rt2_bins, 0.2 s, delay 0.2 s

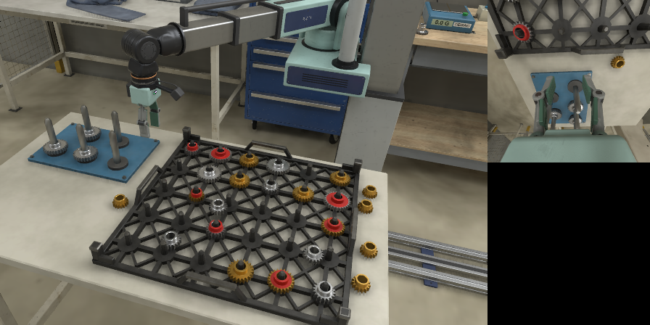R 435 660 155, 0 0 -100, 0 100 0, 49. Base. Camera -51 1482 736, 20 -77 -60, -96 -28 4

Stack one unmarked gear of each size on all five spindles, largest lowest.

0 93 124 113 128 128 128 126 128 128 128
